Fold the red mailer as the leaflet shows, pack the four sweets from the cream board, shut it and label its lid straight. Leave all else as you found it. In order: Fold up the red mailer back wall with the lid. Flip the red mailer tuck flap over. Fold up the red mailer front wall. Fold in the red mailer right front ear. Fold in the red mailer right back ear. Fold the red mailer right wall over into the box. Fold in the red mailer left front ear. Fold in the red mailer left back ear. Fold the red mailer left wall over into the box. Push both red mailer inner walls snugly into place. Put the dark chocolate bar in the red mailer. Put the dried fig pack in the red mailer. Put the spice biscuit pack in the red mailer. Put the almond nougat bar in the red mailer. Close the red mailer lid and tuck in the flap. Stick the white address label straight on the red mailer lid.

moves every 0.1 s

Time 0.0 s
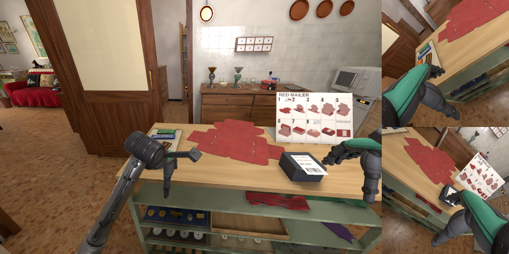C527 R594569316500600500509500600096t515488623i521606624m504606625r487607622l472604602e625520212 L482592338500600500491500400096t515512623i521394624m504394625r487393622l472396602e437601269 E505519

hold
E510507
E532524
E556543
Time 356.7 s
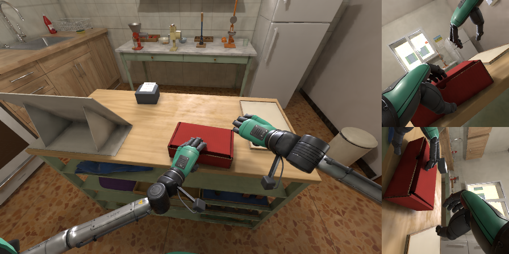C543 R550594340523572566419477554049t515514624i521579626m504579625r487580622l473582609e617570237 L508615332538570560471571435071t515496624i521411625m504410625r488410621l472409609e405594251 E506539

R510492494 L500504500
hold
hold
hold
Lm499502500
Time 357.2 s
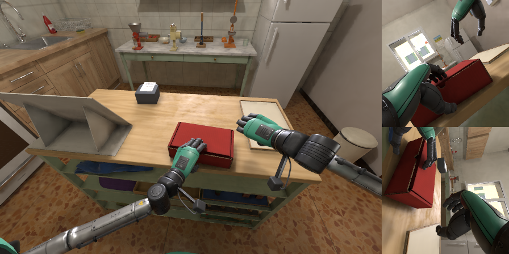C543 R551593339523572565419477554049t515515624i521579626m504579625r487580622l473582609e620566235 L508615332538570560471571435071t515496624i521411625m504410625r488410621l472409609e405594250 E506539

hold
hold
R501499499 Lm500503500
hold
R500500500
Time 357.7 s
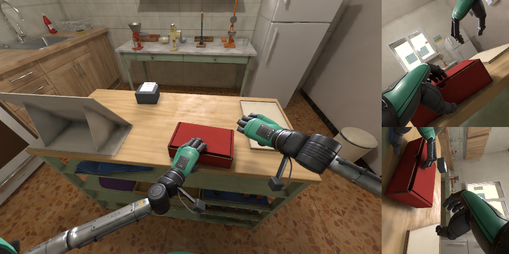C543 R552593339523572565419477554049t515514624i521579626m504579625r487580622l473582609e620566235 L508615332538570560471571435070t515496624i521411625m504410625r488410621l472409609e405594250 E506539

hold
hold
L500502500m500503500
L500504500
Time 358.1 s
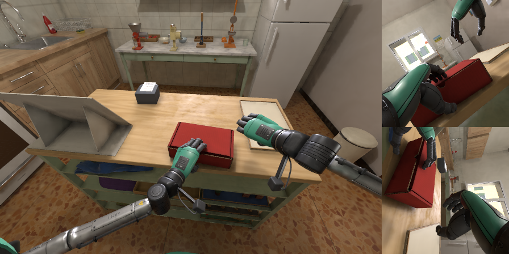C543 R552593339524572565419477554049t515514624i521579626m504579625r487580622l473582609e620566235 L508616332538570560471571435070t515496624i521411625m504410625r488410621l472409609e405594250 E506539

L500504500
L500503500m500503500
L500504500
L500505500
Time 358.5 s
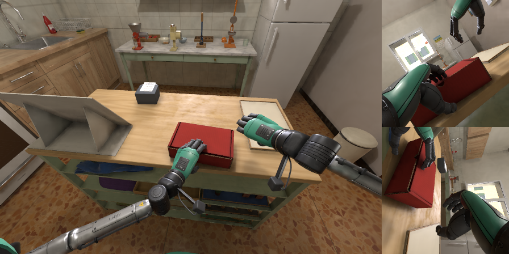C543 R552593339524572566419477554049t515515624i521579626m504579625r487580622l473582609e620566235 L508617332538570561471571436071t515496624i521411625m504409625r488410621l472409609e406594250 E506539

hold
L500504500m500505500r499500500
hold
Lm500506500
Lm500507501
L500497500499500500500
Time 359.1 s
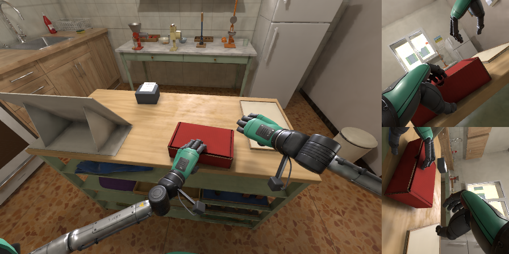C543 R552593339524572566419477554049t515514624i521579626m504579625r487580622l473582609e620566235 L508617332538570561472571436071t515496624i521410625m504409625r487410621l472409609e406595249 E506539

L500491501
L491485503m500506500
L477481505m500500499
L465480508m500496499
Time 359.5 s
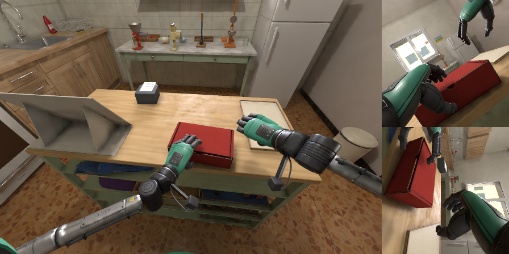C543 R552593339523572565419477554049t515514624i521579626m504579625r487580622l473582609e620566235 L501610333538570560471571436068t515496624i521411625m504415625r487410621l472409609e401591250 E506539

L459480510
L456481511m500497500e465463500
L456481511
L456481511
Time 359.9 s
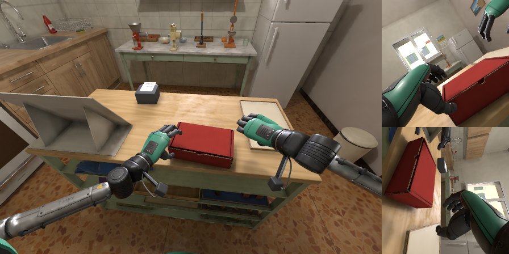C543 R552593339523572565419477554049t515514624i521579626m504579625r487580622l473582609e620566235 L483602338538570560472571436070t515496624i521411625m504411625r487410621l472409609e387576249 E506539

L456482511
L461483509
L469487507
L481492505
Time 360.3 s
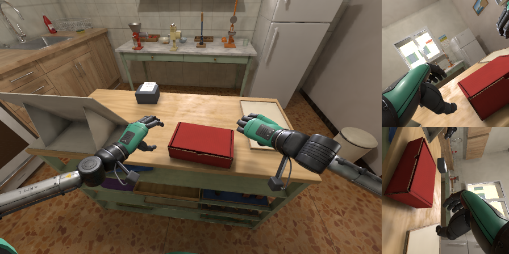C543 R552593339523572565419477554049t515514624i521579626m504579625r487580622l473582609e620566235 L468596341538570560471571436070t515496624i521411625m504411625r487410621l472409609e377560247 E506539

L492496502
hold
L500500500
hold
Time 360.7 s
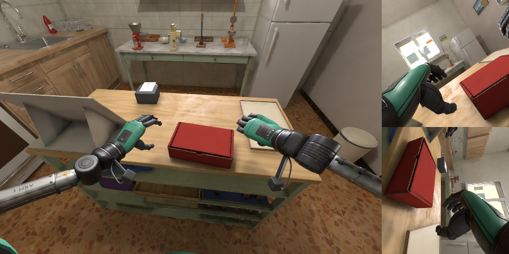C543 R552593339524572565419477554049t515515624i521579626m504579625r487580622l473582609e620566235 L467596342538570560472571435070t515496624i521411625m504411625r487410621l472409609e376558246 E506539

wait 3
L500500499
hold
hold
L500499500
hold
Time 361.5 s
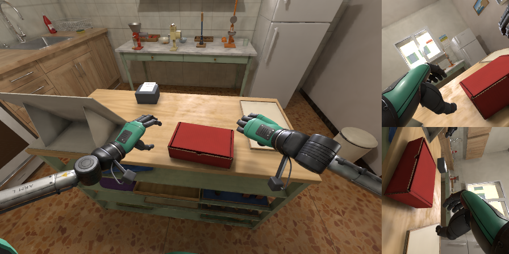C543 R552593339524572565419477554049t515514624i521579626m504579625r487580622l473582609e620566235 L467596341538570560472571435070t515496624i521411625m504411625r487410621l472409609e376558246 E506539

Le501505496
Le504514490
Le506521486
Le508523485
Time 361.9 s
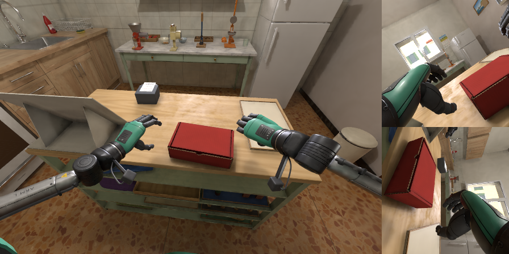C543 R552593339523572565419477554049t515514624i521579626m504579625r487580622l473582609e620566235 L467596341538570560471571435070t515496624i521411625m504411625r487410621l472409609e378562243 E506539

Le509522485
Le510521486
Le508516490
hold
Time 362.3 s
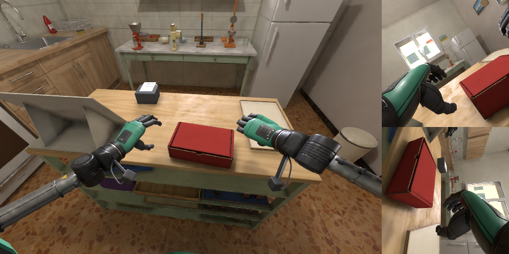C543 R552593339523572565419477554049t515515624i521579626m504579625r487580622l473582609e620566235 L466595341538570560471571435070t515496624i521411625m504411625r487410621l472409609e381571237 E506539

hold
hold
R505491511499503504500 L491501494502501499500t500495500i500505500m500505500r500505500l500504501
R510481522497506509500 L481503488504503498500t500489500i500511500m500510500r500510500l500510501
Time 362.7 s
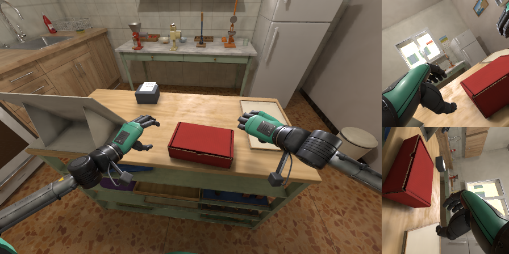C543 R553590342523573564422475557049t515515624i521579626m504579625r487580622l473582609e620566236 L464596340540569561471572437064t515493624i521414625m504414625r487413621l472412609e382571234 E506539

R513466522496509515500 L470506481506505497500t500488500i500513500m500512500r500512500l500512500
R515454515495511518500 L463507478508507496500t500489500i500512500m500512500r500512500l500510499
R517448507495512519500 L459508475509507496500t500490500i500507500m500511500r500511500l500509499
R517447501495512519500 L459508475510507496500t500492500i500505500m500505500r500505500l500505500
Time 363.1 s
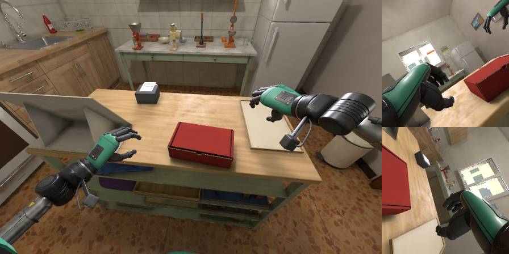C543 R559571347512582556440461570049t515514624i521579626m504579625r487580622l473582609e620562240 L449598331549559564470581449036t515479624i521428625m504429625r487428622l472426609e391579211 E506539

R516447498495512519500 L459508475510507496500t500498500i500504500m500503500r500504500l500503500
R514448495495512519500 L460508476509508495500t500501500i500501500
R513450493495512519500 L461508477509508495500t500494498i500504499m500503499l500501500
R510454491495511518500 L463507478508507496500t500498500i500501500m500501500
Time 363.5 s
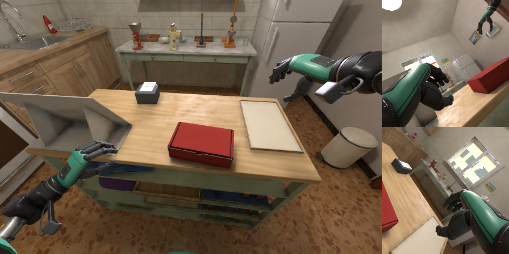C543 R565550344496587548466453582049t515515624i521579626m504579625r487580622l473582609e622557241 L432601320559546566471589464029t515475624i521432625m504431625r487431622l473428609e401583201 E506539

R508464491496509515500 L470505482507505497500t500495499i500502500m500501500
R505476493497506510500 L479503488505504498500t501490498i500505499m500503499
R503488496498503505500 L489501494t500501500i500499500m500499500
R501496499 Lt500504501
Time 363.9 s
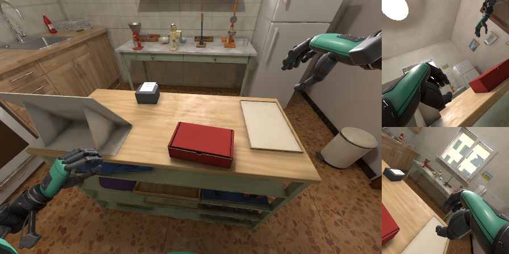C543 R566541342488588546479453586049t515514624i521579626m504579625r487580622l473582609e623554242 L424602315563541566471591470024t515471623i521433625m504432625r487431622l473428609e402584201 E506539

L500500501500501499500m500498501
hold
L500500500500500500500
hold
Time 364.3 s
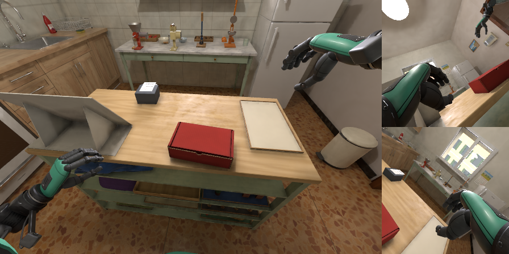C543 R566541342488588546479453586049t515514624i521579626m504579625r487580622l473582609e623554242 L425602316564541566472591471029t515475624i521431625m504431625r487431622l473428609e402584201 E506539

B500502500
B500506500
B500510500
B500514500
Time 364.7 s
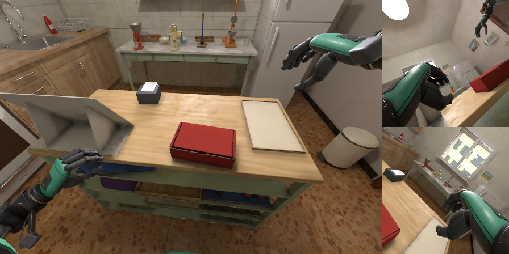C543 R566541342488588546479453586049t515514624i521579626m504579625r487580622l473582609e623554242 L424602316563541566471591471029t515475624i521431625m504431625r487431622l473428609e402584201 E506539

L499500500 B500518500
B499522500
B499526500
L499500500 B500530499
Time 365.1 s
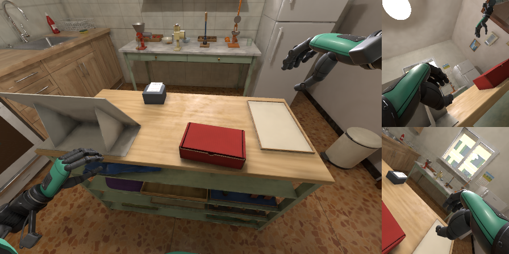C543 R566541342488588546479453586049t515514624i521579626m504579625r487580622l473582609e624554242 L425602316563541566471591471029t515475624i521431625m504431625r487431622l473428609e403584201 E506539

B500533499
B499537500
B499541500
B499544500
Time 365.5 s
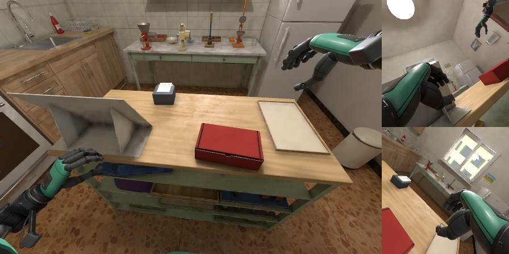C543 R566541342488588546479453586049t515514624i521579626m504579625r487580622l473582609e625554242 L425602316563541566472591471029t515475624i521431625m504431625r487431622l473428609e404584201 E506539

B499546500
B499549500
B500552499
B500554499
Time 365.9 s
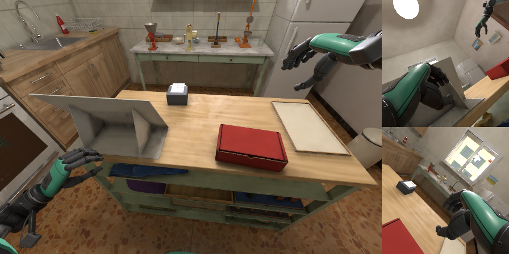C543 R566541342488588546479453586049t515515624i521579626m504579625r487580622l473582609e622554242 L425602316563541566472591471029t515475624i521431625m504431625r487431622l473428609e402584201 E506539

B499556499
B499558500
B499559500
B499560500
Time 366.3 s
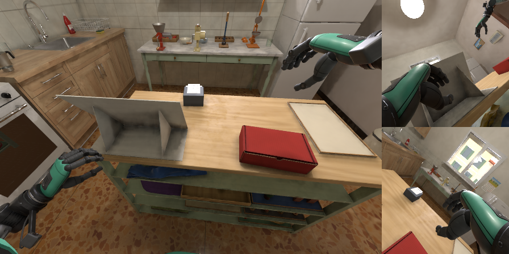C543 R566541342488588546479453586049t515514624i521579626m504579625r487580622l473582609e626554242 L425602316563541566472591471029t515475624i521431625m504431625r487431622l473428609e405584201 E506539

B499561499
B499562499
B499563500
B499563500
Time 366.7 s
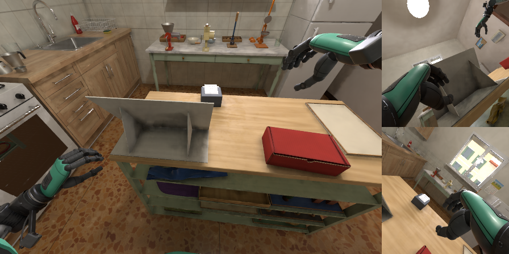C543 R566541342488588546479453586049t515515624i521579626m504579625r487580622l473582609e626554242 L425602316563541566472591471029t515475624i521431625m504431625r487431622l473428609e405584201 E506539

B499563499
B499562499
B499562500
B499561500
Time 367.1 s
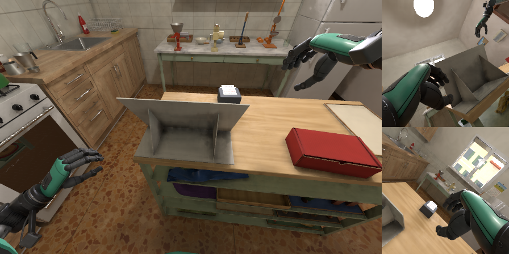C543 R566541342488588546479453586049t515514624i521579626m504579625r487580622l473582609e626554242 L425602316563541566472591471029t515475624i521431625m504431625r487431622l473428609e405584201 E506539

B499559499
B499557499
B499556500
B499554500
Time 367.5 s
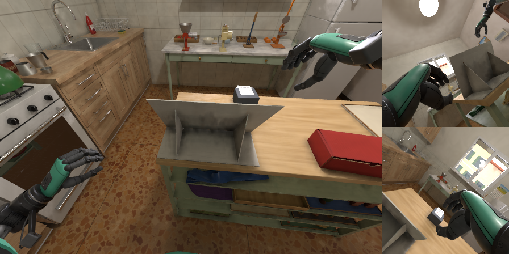C543 R566541342489588546479453586049t515514624i521579626m504579625r487580622l473582609e626554242 L425602316563541566472591471029t515475624i521431625m504431625r487431622l473428609e405584201 E506539

B499552500
B499549500
B499546499
B499543499
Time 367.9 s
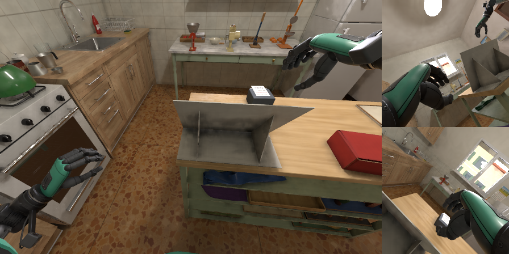C543 R566541342489588546479453586049t515515624i521579626m504579625r487580622l473582609e625554242 L425602316564541566472591471029t515475624i521431625m504431625r487431622l473428609e405584201 E506539

B500540500
B500537500
B499534500
B499530500
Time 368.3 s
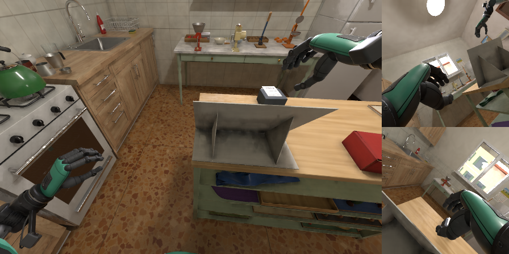C543 R566541342489588545479453586049t515515624i521579626m504579625r487580622l473582609e625554242 L425602316564541566472591471029t515475624i521431625m504431625r487431622l473428609e404584201 E506539

B500526500
B500522499
B500518500
B500514500
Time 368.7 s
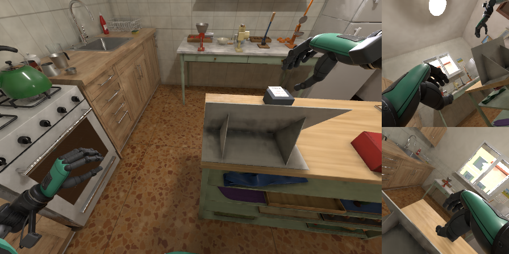C543 R566541342489588546479453586049t515515624i521579626m504579625r487580622l473582609e624554242 L425602316564541566472591471029t515475624i521431625m504431625r487431622l473428609e403584201 E506539

B500510500
B499505500
B500502499
B500504496
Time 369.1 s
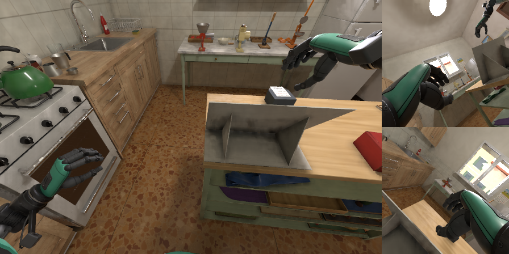C543 R566541342489588546479453586049t515514624i521579626m504579625r487580622l473582609e623554243 L425602316563541566472591471029t515475624i521431625m504431625r487431622l473428609e402584201 E506539

B500508490
B500512484
B501517478
B500522473
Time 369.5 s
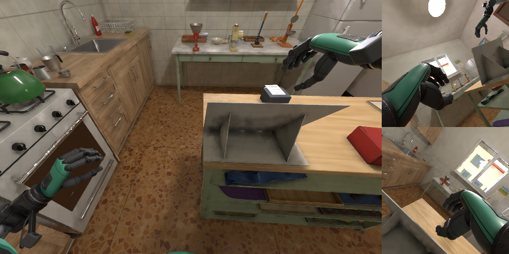C543 R566541342488588546479453586049t515514624i521579626m504579625r487580622l473582609e623554243 L425602316563541566472591471029t515475624i521431625m504431625r487431622l473428609e403584200 E506539

B500526467
B501530461
B502534456
B502538451
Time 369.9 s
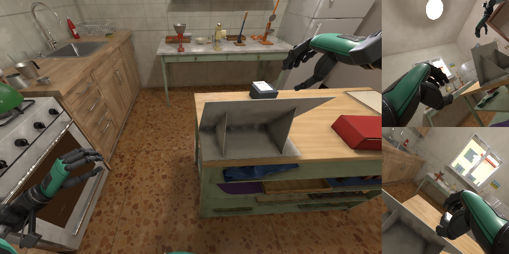C543 R566541342488588546479453586049t515515624i521579626m504579625r487580622l473582609e624554244 L425602316563541566472591471029t515475624i521431625m504431625r487431622l473428609e404584199 E506539

B502542446
B502546442
B503549438
B503551435
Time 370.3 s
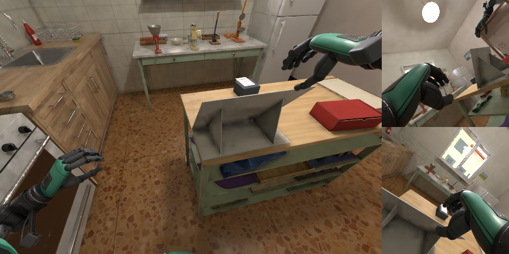C543 R566541342488588546479453586049t515514624i521579626m504579625r487580622l473582609e625554245 L425602316563541566472591471029t515475624i521431625m504431625r487431622l473428609e405584199 E506539

B503554431
B504556428
B504558426
B504560424
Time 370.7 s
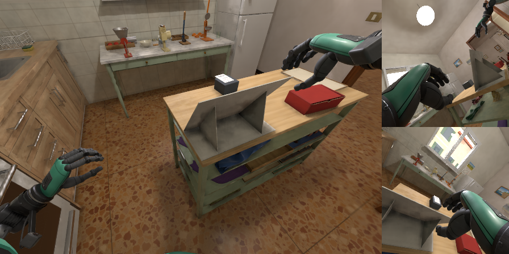C543 R566541342488588546479453586049t515515624i521579626m504579625r487580622l473582609e625554246 L425602316563541566472591471029t515475624i521431625m504431625r487431622l473428609e406584198 E506539

B504561422
B505562421
B505563420
B504563420
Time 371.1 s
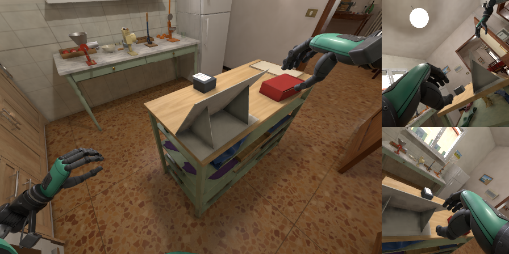C543 R566541342488588546479453586049t515514624i521579626m504579625r487580622l473582609e625554246 L425602316563541566472591471029t515475624i521431625m504431625r487431622l473428609e406584198 E506539

B504562421
B505562421
B505561422
B504559424
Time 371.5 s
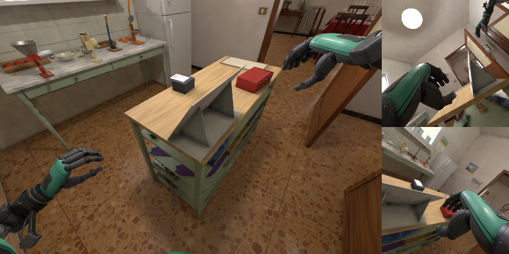C543 R566541342488588546479453586049t515514624i521579626m504579625r487580622l473582609e625554246 L425602316564541566472591471029t515475624i521431625m504431625r487431622l473428609e406584198 E506539

B504558426
B504556428
B503554431
B503551435
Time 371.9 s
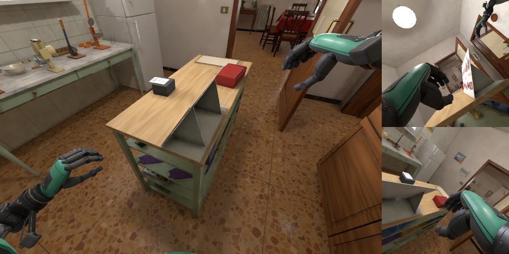C543 R566541342488588546479453586049t515514624i521579626m504579625r487580622l473582609e625554245 L425602316564541566472591471029t515475624i521431625m504431625r487431622l473428609e405584199 E506539

B503549438
B502545442
B502542447
B502538451
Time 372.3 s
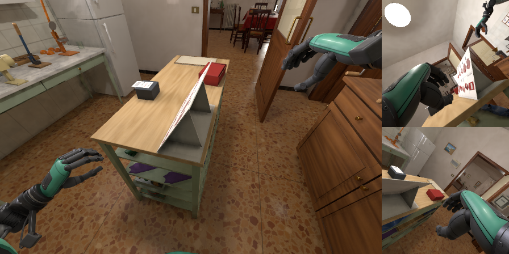C543 R566541342489588546479453586049t515514624i521579626m504579625r487580622l473582609e625554244 L425602316564541566472591471029t515475624i521431625m504431625r487431622l473428609e405584199 E506539

B501534456
B501530461
B501526467
B500522473
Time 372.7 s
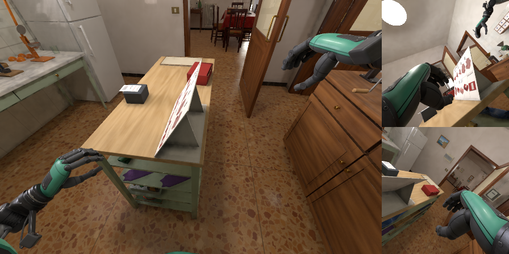C543 R566541342489588546479453586049t515514624i521579626m504579625r487580622l473582609e623554242 L425602316564541566472591471029t515475624i521431625m504431625r487431622l473428609e402584201 E506539

B500517478
B500513484
B500508490
hold
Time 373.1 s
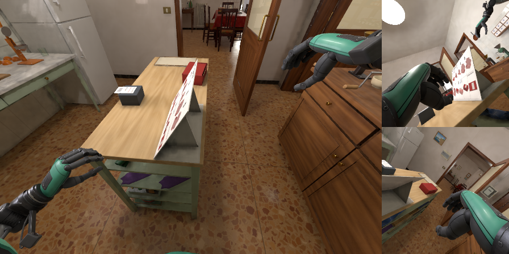C543 R566541342489588546479453586049t515514624i521579626m504579625r487580622l473582609e623554242 L425602316564541566472591471029t515475624i521431625m504431625r487431622l473428609e402584201 E506539

B500503499
B500508500
B500513500
B500519501
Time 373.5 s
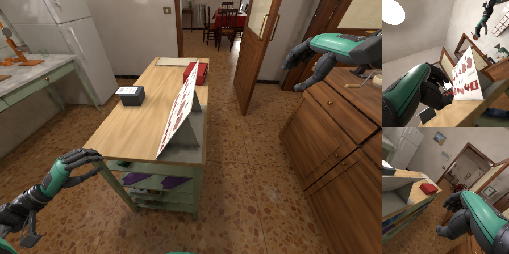C543 R566541342488588546479453586049t515514624i521579626m504579625r487580622l473582609e623554242 L425602316563541566471591471029t515475624i521431625m504431625r487431622l473428609e402584201 E506539

B500525501
B500530500
B500534500
B500539500
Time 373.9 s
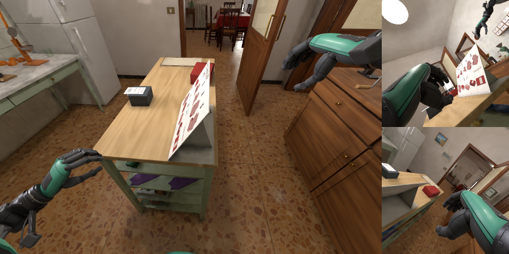C543 R566541342488588546479453586049t515515624i521579626m504579625r487580622l473582609e624554242 L425602316563541566472591471029t515475624i521431625m504431625r487431622l473428609e403584201 E506539

B500543500
B500548500
B500551501
B500554501
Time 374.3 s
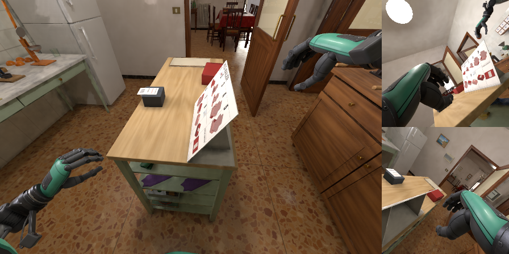C543 R566541342488588546479453586049t515515624i521579626m504579625r487580622l473582609e625554242 L425602316563541566472591471029t515475624i521431625m504431625r487431622l473428609e405584201 E506539

B500557500
B500559500
B500560500
B500561500
